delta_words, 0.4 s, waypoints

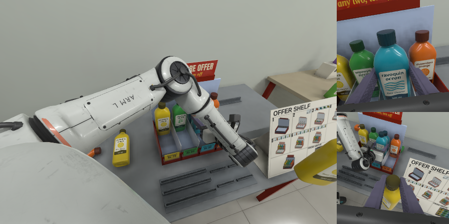R 408 207 159, -35 67 65, 88 1 47, 32. L 150 420 445, -26 27 93, 96 0 27, 70. Base. Head 36 42. Camera 592, 0 67 74, 100 0 0

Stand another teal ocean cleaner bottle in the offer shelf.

R up 2 near 1 tipaway 0 close 32 L down 19 near 1 tipaway 0 close 10 B500500500 E500500
